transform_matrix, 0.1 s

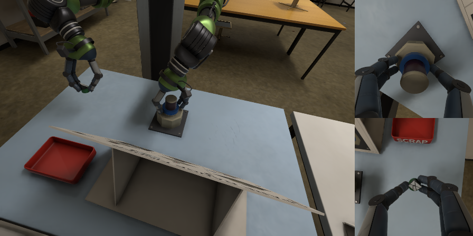R 451 -310 942, 38 -9 -92, -24 -97 0, 17, tips 0 -18 145, 12 16 146, -12 16 146. L 521 -33 893, -2 1 -100, 32 -95 -2, 64, tips 0 41 146, 12 -40 147, -12 -40 146. Base. Camera 937 -124 1316, -64 18 -75, 18 98 9
right matrix: 0.896 -0.236 0.376 0.451 -0.218 -0.972 -0.091 -0.310 0.387 -0.001 -0.922 0.942; gripper: 0.017; thumb: 0.000 -0.018 0.145; index: 0.012 0.016 0.146; middle: -0.012 0.016 0.146
left matrix: 0.948 0.317 -0.019 0.521 0.317 -0.948 0.012 -0.033 -0.015 -0.018 -1.000 0.893; gripper: 0.064; thumb: 0.000 0.041 0.146; index: 0.012 -0.040 0.147; middle: -0.012 -0.040 0.146
base: 0.000 0.000 0.000

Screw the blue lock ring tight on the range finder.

right matrix: 0.896 -0.236 0.376 0.451 -0.217 -0.972 -0.091 -0.311 0.387 0.000 -0.922 0.942; gripper: 0.002; thumb: 0.000 -0.007 0.141; index: 0.012 0.007 0.143; middle: -0.012 0.007 0.143
left matrix: 0.752 0.659 -0.001 0.522 0.659 -0.752 0.000 -0.034 0.000 0.000 -1.000 0.894; index: 0.012 -0.041 0.147; middle: -0.012 -0.039 0.146
